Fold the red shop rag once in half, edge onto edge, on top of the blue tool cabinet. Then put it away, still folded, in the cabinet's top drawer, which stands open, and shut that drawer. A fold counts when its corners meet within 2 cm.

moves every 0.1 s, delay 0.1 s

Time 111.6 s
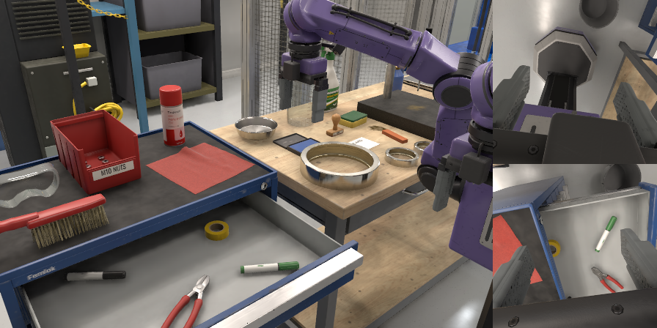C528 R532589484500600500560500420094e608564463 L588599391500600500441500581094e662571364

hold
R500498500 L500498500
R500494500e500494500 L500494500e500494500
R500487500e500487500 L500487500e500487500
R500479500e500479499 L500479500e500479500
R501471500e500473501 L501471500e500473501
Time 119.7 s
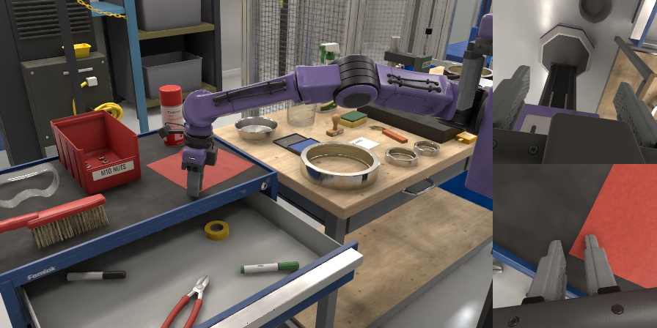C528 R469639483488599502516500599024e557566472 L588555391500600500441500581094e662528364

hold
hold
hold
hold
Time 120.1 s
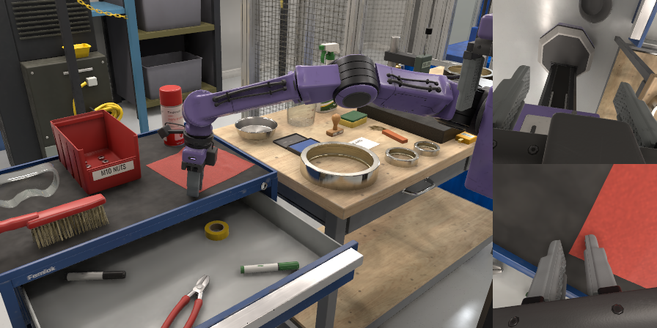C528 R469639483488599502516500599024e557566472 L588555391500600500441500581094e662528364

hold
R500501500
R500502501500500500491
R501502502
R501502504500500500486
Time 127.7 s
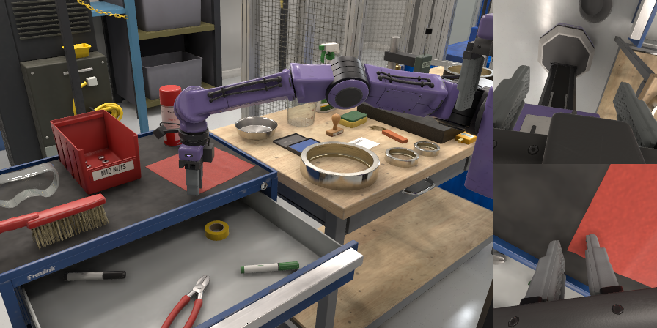C528 R469638482496600499515502599026e555569479 L588555391500600500441500581094e662528364

R501508500
R501508500
R500500500
hold
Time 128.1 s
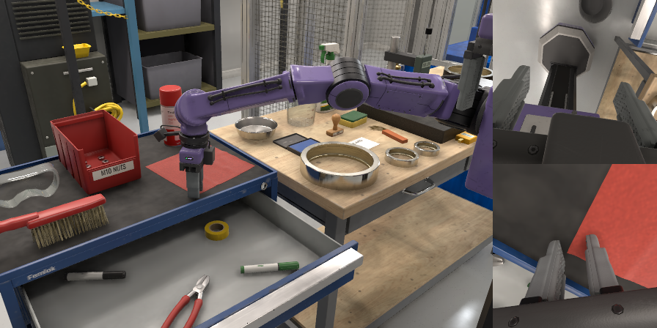C528 R470639482496600499515501599026e554570479 L588555391500600500441500581094e662528364

hold
hold
hold
hold
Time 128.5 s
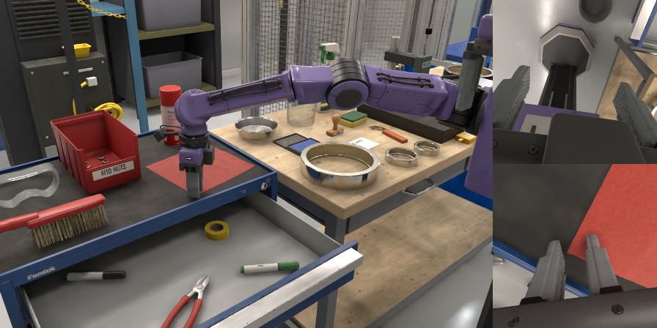C528 R470639482496600499515502599026e554570479 L588555391500600500441500581094e662528364

R500501500
R500502500
hold
R501502501500500500495
R501502502
R500502503500500500494
R500502503500500500492
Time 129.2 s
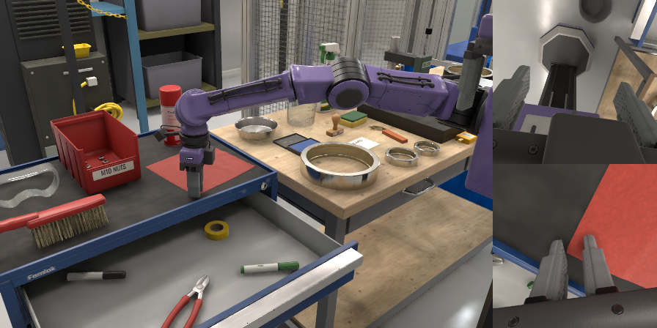C528 R470639482496600499515501599016e555569479 L588555391500600500441500581094e662528364

R500502503500500500493
R500502503
R500502503500500500497
R500502504
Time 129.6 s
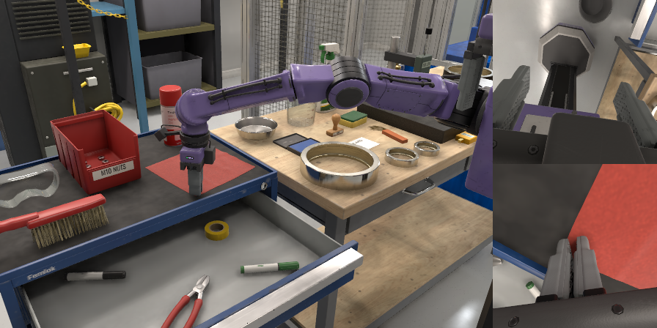C528 R470639483496600499515502599007e555569479 L588555391500600500441500581094e662528364

R500502503500500500508
R500502503
hold
R500502502500500499497
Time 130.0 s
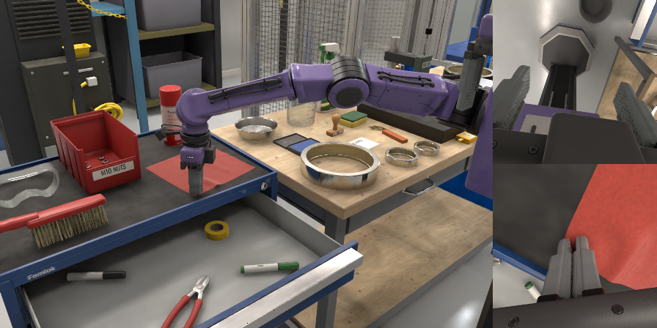C528 R470639483496600499515502599006e555569480 L588555391500600500441500581094e662528364

hold
hold
R500502501500500500500
hold
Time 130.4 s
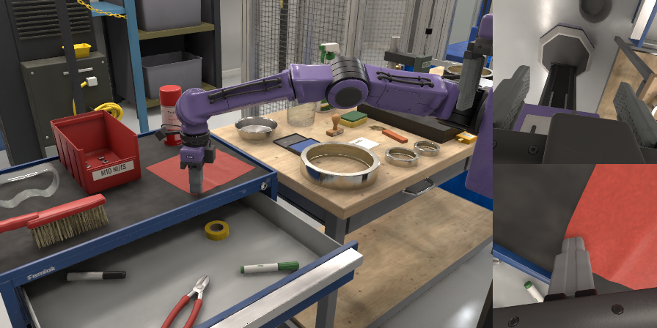C528 R470639484497600499515502599000e554569480 L588555391500600500441500581094e662528364

hold
hold
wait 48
R499499501
R499496501500500500518
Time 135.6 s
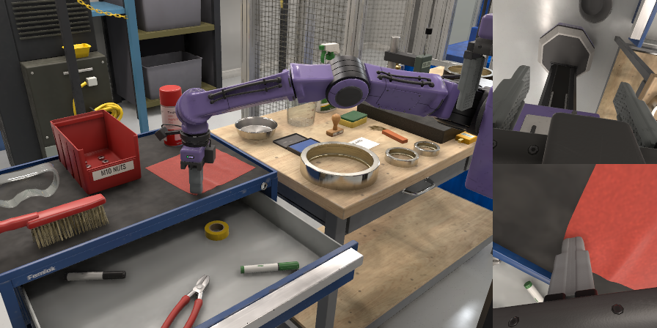C528 R470639484496600499515502599000e554569480 L588555391500600500441500581094e662528364

R499494499502501499500
R499492496504501497533
R500492494505501496500
R500494494505501496500
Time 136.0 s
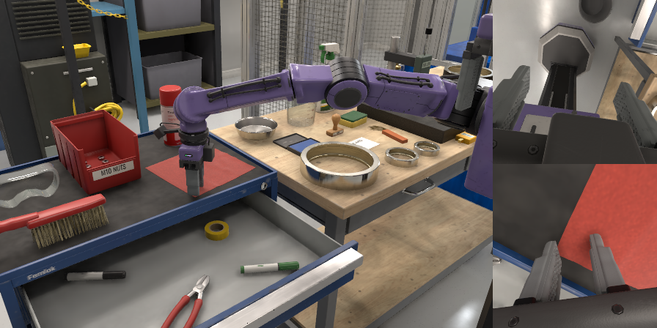C528 R470638483498600501515500599033e554570480 L588555391500600500441500581094e662528364

R500496496
R500498498502501499500
hold
hold
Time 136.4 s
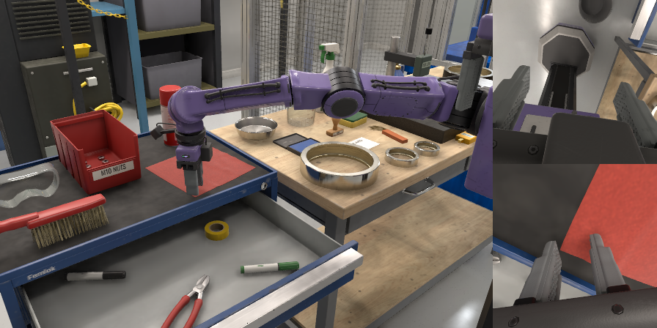C528 R470636482501600505516495599033e553575481 L588555391500600500441500581094e662528364

hold
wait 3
R500501499
R500503497
R499505496
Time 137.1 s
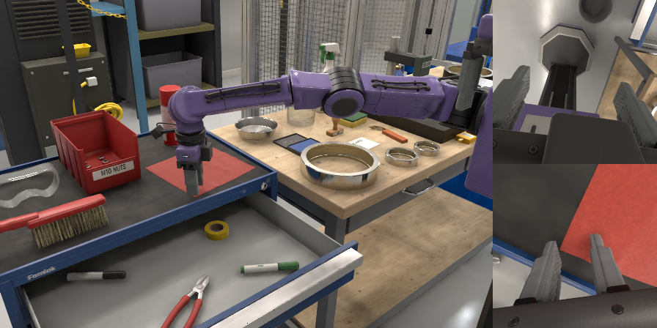C528 R470636482501600505517495599033e553575481 L588555391500600500441500581094e662528364

R499507496
R499508498
R500508499
R500508500
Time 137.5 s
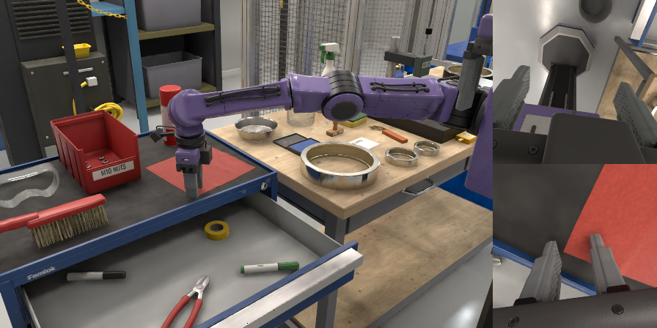C528 R469638481501600505517495598033e553577481 L588555391500600500441500581094e662528364

R500508500
R500508500
R500500500
hold
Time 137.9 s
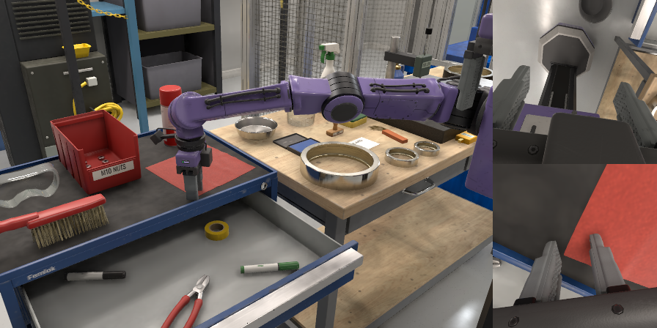C528 R469639481500600504517496599033e553578481 L588555391500600500441500581094e662528364

hold
hold
hold
hold
R500501500
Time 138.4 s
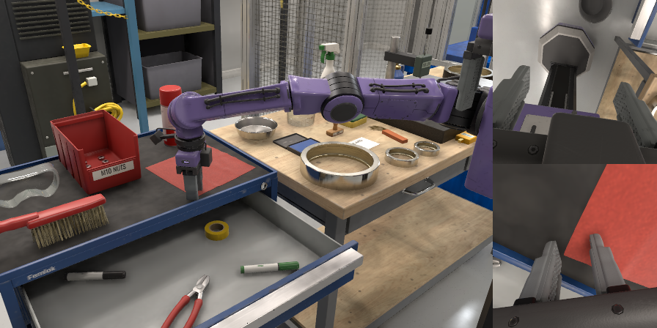C528 R469639481501600505517495599033e553578481 L588555391500600500441500581094e662528364

R500503500
hold
R500503501500500500492
R500503503
R501503505500500500485
R501503507
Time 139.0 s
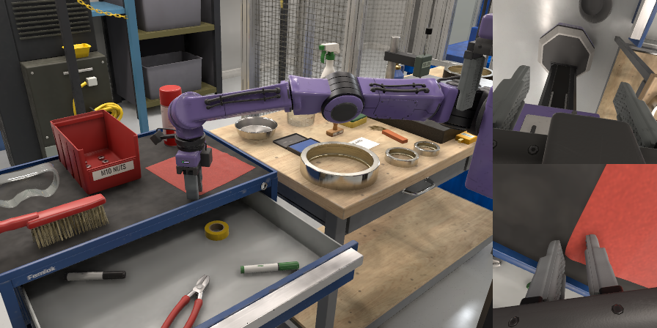C528 R469639481500600504516496599017e553578481 L588555391500600500441500581094e662528364

R501503507500500500492
R501503507
R501503507500500499495
R501503507
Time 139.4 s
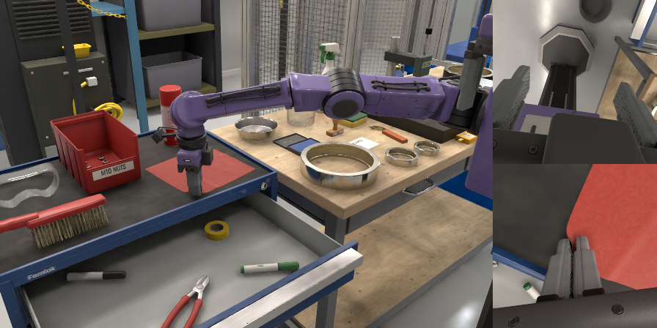C528 R470639483500600504516496599002e553576481 L588555391500600500441500581094e662528364

R500503507
R500503506
hold
R500503503
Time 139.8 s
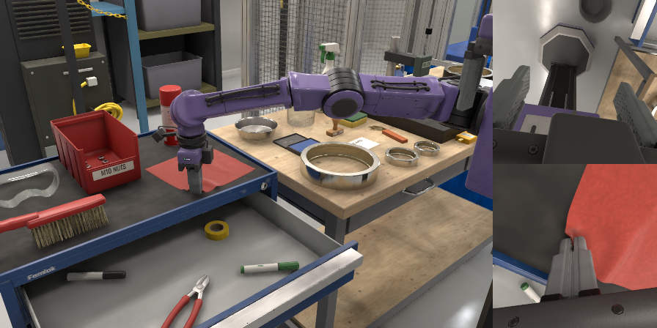C528 R470639485501600504516496599002e553576482 L588555391500600500441500581094e662528364

hold
hold
R498496506498501507500
R497488511496502513500
R496480519494504515500
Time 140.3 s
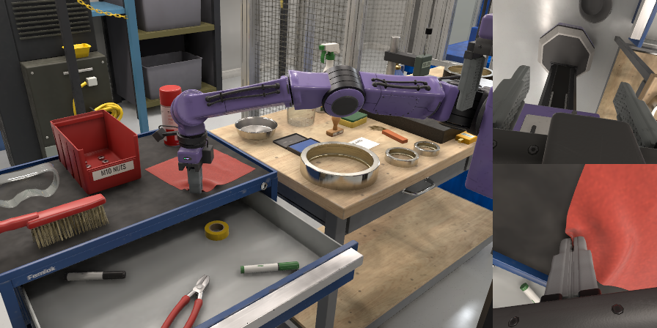C528 R470639485499600503517497599002e553575482 L588555391500600500441500581094e662528364

R497474525493505512500
R499474529492505507500
R499478532493505503500
R500484536494505502500
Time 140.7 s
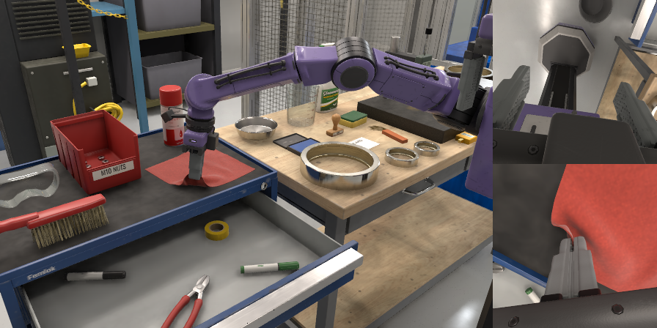C528 R469632492486599496521507597002e557560482 L588555391500600500441500581094e662528364

R503490541495505502500
R507493548497505503500e505486521
R512495553497505503500e507486522
R516496558498505503500
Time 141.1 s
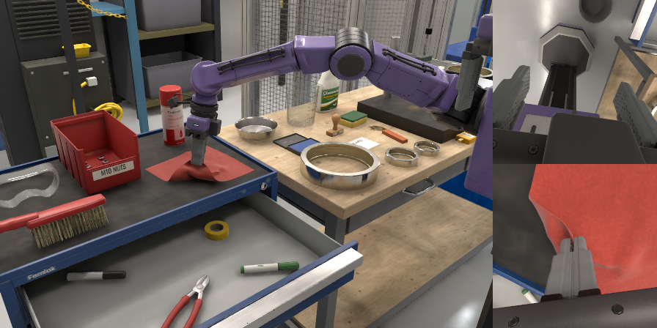C528 R470629505484598492526512596002e558556489 L587555391500600500441500581094e662528364

R518497560498505502500
R519498557498508502500
R518497550497513502500
R516494537495522502500
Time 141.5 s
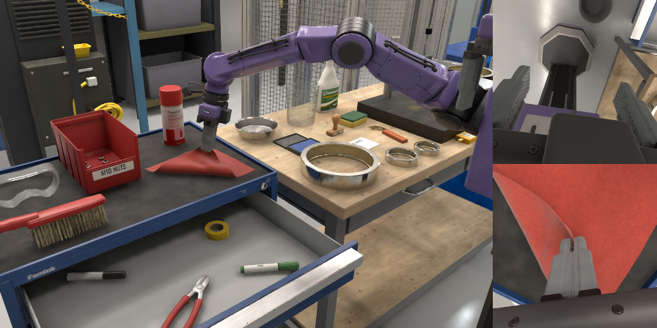C528 R475628522481598491532515594002e561552497 L588555391500600500441500580094e662528364

R514491524492531502500
R512486512489538502500e511481497
R512482504487541503500e514477492
R521481502487537502500e519472490
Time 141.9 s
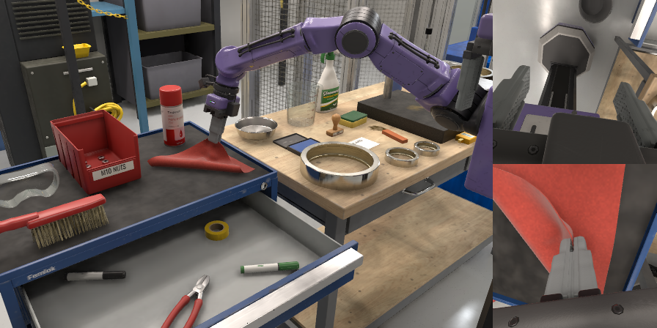C528 R479625530475596490558523578002e564547500 L588555391500600500441500581094e662528364

R533483503488530502500e525467492
R540488499490521501500
R541494491492514501500
R535503480493511501500
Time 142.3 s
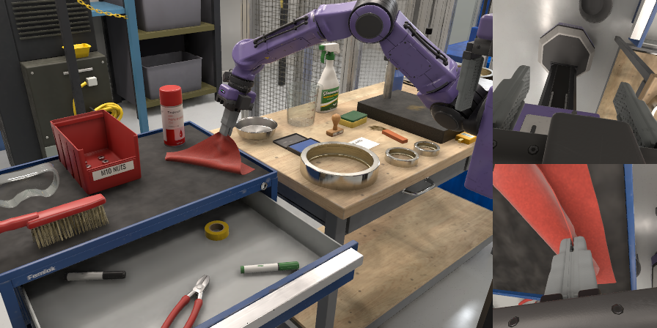C528 R488620530469594487578533553002e570537497 L588555391500600500441500581094e662528364

R529511471493511500500
R524518468493514499500
R520521470493516498500
R517524476494516497500e502498485
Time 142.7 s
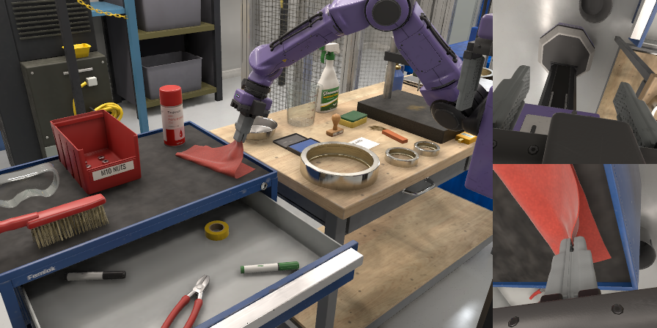C528 R497623522466593484584537540002e577531494 L588555391500600500441500581094e662528364

R514526481494516497500e498501489
R511529486494515497500e495505492
R509529489494514497500
R506523493496511498500
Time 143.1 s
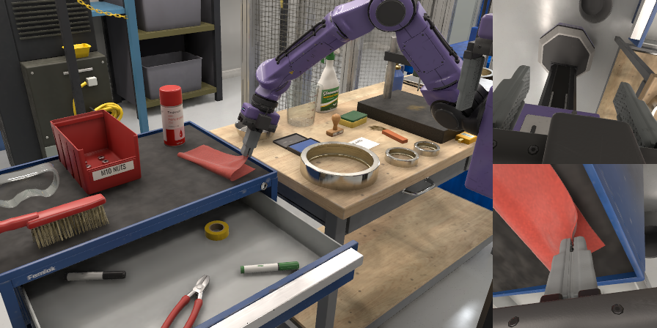C528 R501632516467593483591536521002e577531490 L588555391500600500441500581094e662528364

hold
hold
hold
hold
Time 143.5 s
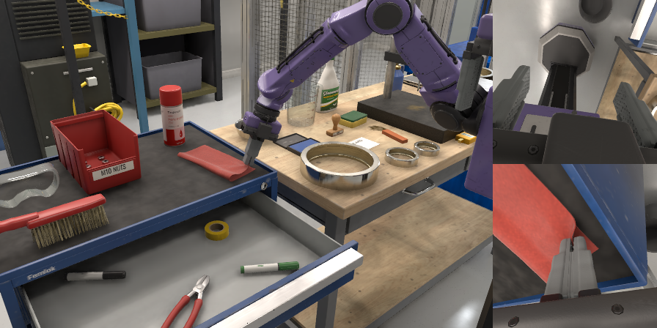C528 R502636515467593484592536515002e576532490 L588555391500600500441500581094e662528364

hold
R500500500500500500522
hold
hold
hold
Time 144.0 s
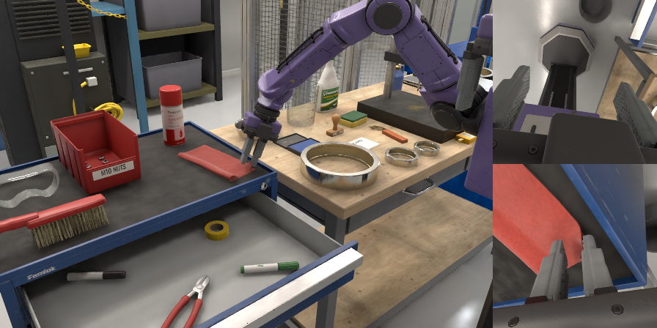C528 R502636515467593484592536515024e576532490 L588555391500600500441500581094e662528364

hold
R500499500
R500498500500500500504
R500489500
R500479500500502500504
R501472500499511495500
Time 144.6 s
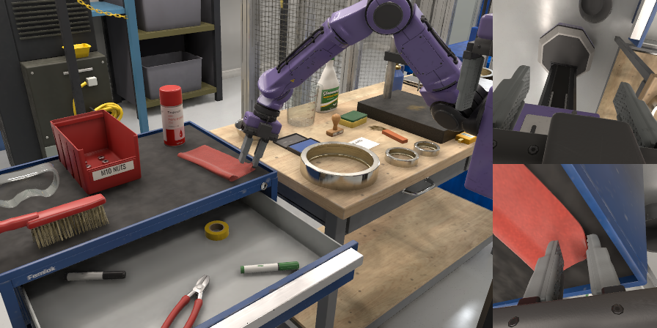C528 R502635515467593484592536515028e576531490 L588555391500600500441500581094e662528364

R502471499498522490503
R502477499497532484500e496508464
R502483498497539481500e490514464
R502489499498542481500e487518467
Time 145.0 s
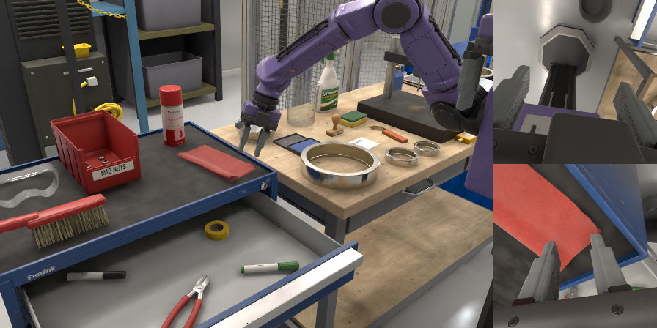C528 R503627515471595487596529499035e578530483 L588555391500600500441500581094e662528364

R502491499500544481504
R502492499501543482500
R503492499503541483500
R503493499503535487500
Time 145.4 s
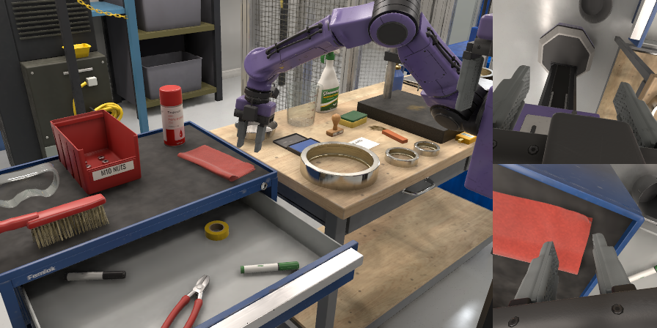C528 R503624514487599495590510457039e574536474 L588555391500600500441500581094e662528364

R502495499503526490500
R501497500502517494500
hold
hold
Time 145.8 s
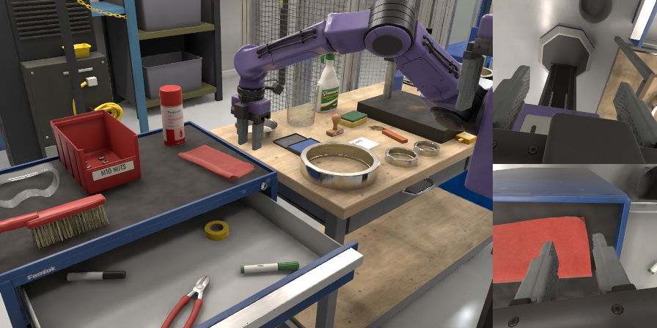C528 R504622514499600500572501430039e571540472 L588555391500600500441500581094e662528364

hold
hold
hold
R496505495500500501500
R492510490501500502500e497508490
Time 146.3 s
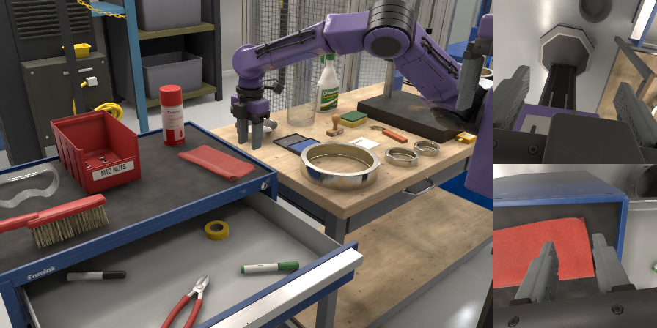C528 R504622514500600500570501429039e571540472 L588555391500600500441500581094e662528364

R487518484503500503500
R485523481504500504500
R487528484
R491528489
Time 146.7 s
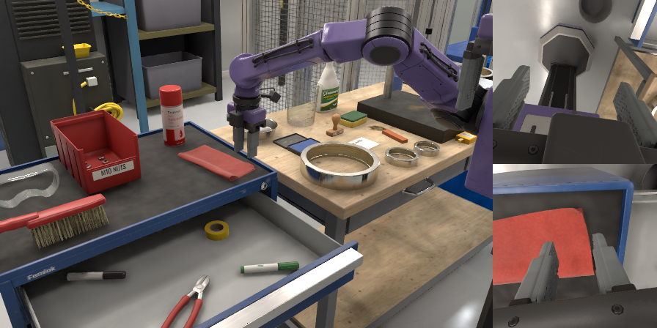C528 R500627510497600503570504429039e570543469 L588555391500600500441500581094e662528364

R495526495
R498522498
R500514499
hold
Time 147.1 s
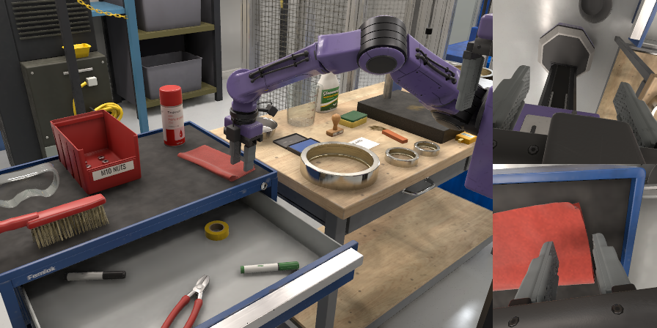C528 R498635508496600504570506429039e568547467 L588555391500600500441500581094e662528364

R501503499
hold
R500500500
hold
hold
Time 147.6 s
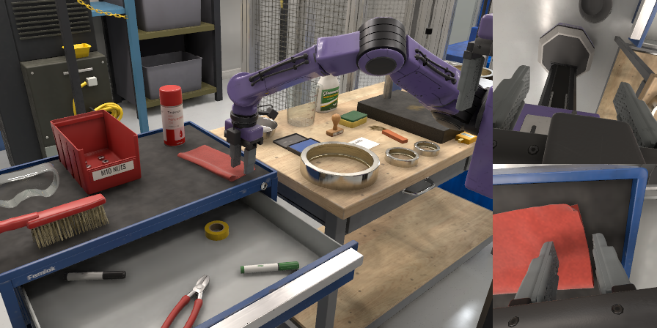C528 R498636508496600504570506429039e567547467 L588555391500600500441500581094e662528364

R500502500
R500504500
R500507500
R500508500
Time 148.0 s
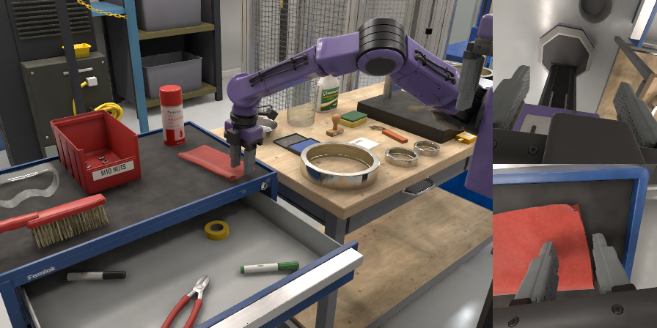C528 R498637508496600504570506429039e567548467 L588555391500600500441500581094e662528364

R500508500
R500508500
R501508500
R501508500
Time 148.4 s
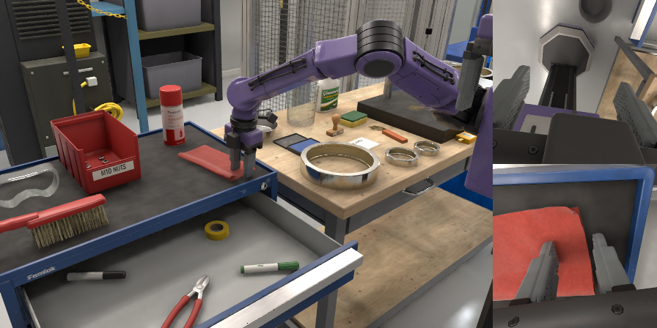C528 R498639508495600504570506429039e566549467 L588555391500600500441500581094e662528364

R500500500
hold
R500500500500500500503
hold
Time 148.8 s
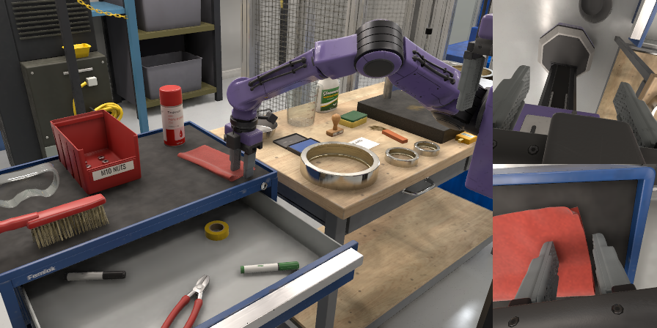C528 R498639508496600504570506429039e566549468 L588555391500600500441500581094e662528364

hold
hold
R501502500501500500500
R501503500
R500503501
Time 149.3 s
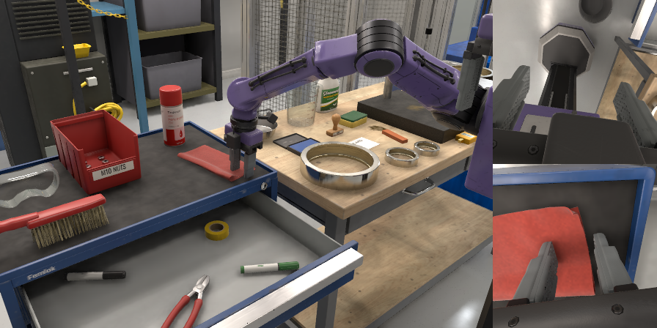C528 R498639508495600504570506429041e566548467 L588555391500600500441500581094e662528364

R499503502500500500490
R498503503
R496503505500500500481
R494503507
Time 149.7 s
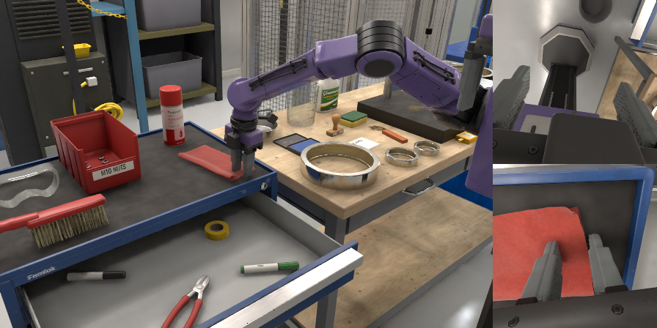C528 R498639508495600504570506429021e566549468 L588555391500600500441500580094e662528364

R493503507500500500490
R493503507
R494503506500500500494
R495503505500500500494
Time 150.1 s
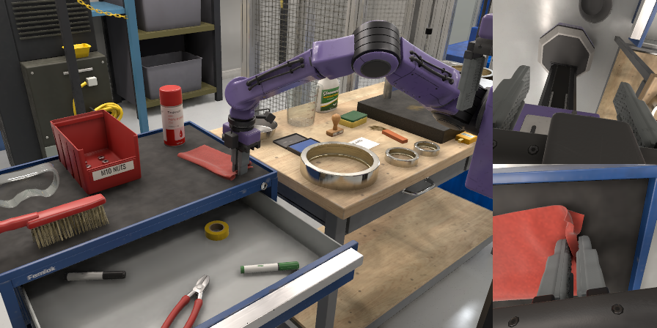C528 R497639510495600504570506429011e565549469 L588555391500600500441500581094e662528364

R495503505
R496503504
R497501503
R500493500500500500490
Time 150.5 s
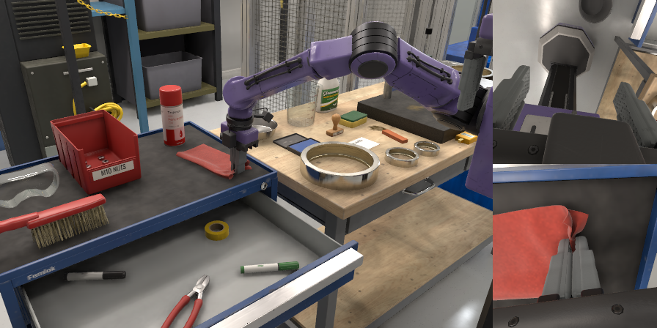C528 R495639511495600504570506429005e564550471 L588555391500600500441500581094e662528364

R503483497
R505475495
R507472494e511487492
R506479495e508491493
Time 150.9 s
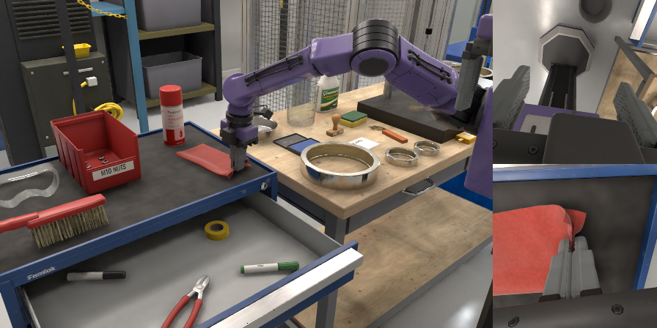C528 R496635510495600504570507429004e567547470 L587555391500600500441500581094e662528364

R504488497e505496495
Re502498498
hold
hold
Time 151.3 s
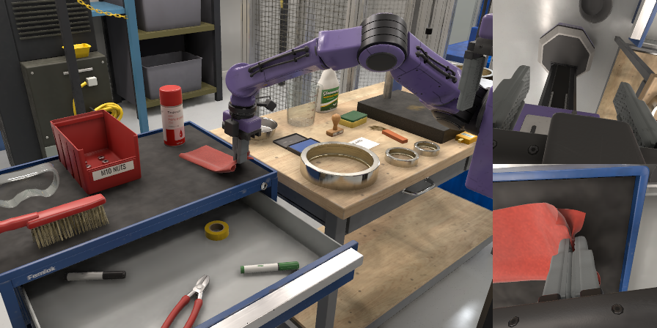C528 R497631509495600504570507429004e568546468 L588555391500600500441500581094e662528364

hold
R505498488499500499500
R509497475498500498500
R515495457496499496500
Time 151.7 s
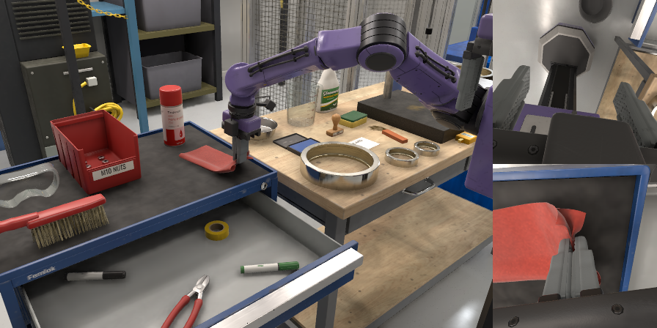C528 R497631509495600504570506429004e568546468 L588555391500600500441500581094e662528364

R521494443495499494500
R526495432493499493500e524488475
R530497427493500493500e526489473
R534503426492500494500e527491472
